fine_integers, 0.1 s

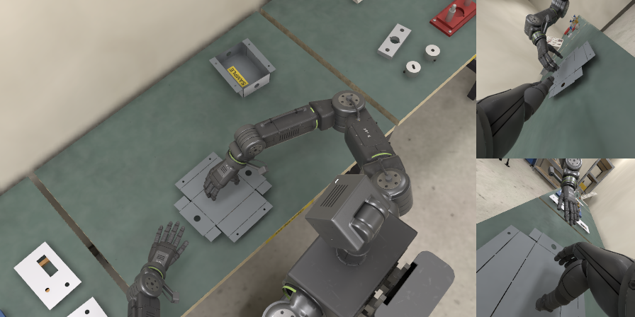R 466 -29 916, 0 0 -100, 25 97 0, 70, tips 13 -2 104, 18 80 105, 3 81 105, -10 81 102, -24 82 89. L 454 216 902, 23 -22 -95, -33 90 -29, 25, tips 46 -87 62, 22 -121 81, 3 -128 86, -15 -122 82, -34 -103 71. Base. Camera -41 461 2469, 31 -34 -89, -75 -66 -1
46601,-2863,91628,3966,31150,2,7008,1258,-224,10447,1763,8034,10510,343,8055,10523,-1042,8148,10223,-2365,8176,8901,45385,21553,90156,-5351,28737,-3843,2512,4620,-8717,6233,2204,-12139,8069,316,-12839,8615,-1473,-12174,8203,-3392,-10337,7134,0,0,0

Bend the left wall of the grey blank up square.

46613,-2887,91144,3959,31148,-5,7026,1274,-258,10483,1759,8054,10506,342,8045,10523,-1047,8128,10225,-2365,8161,8908,45420,22073,86782,-4932,28745,-3900,2476,4675,-8713,6234,2215,-12247,7985,321,-12816,8647,-1524,-12123,8210,-3395,-10338,7131,5,-6,-1
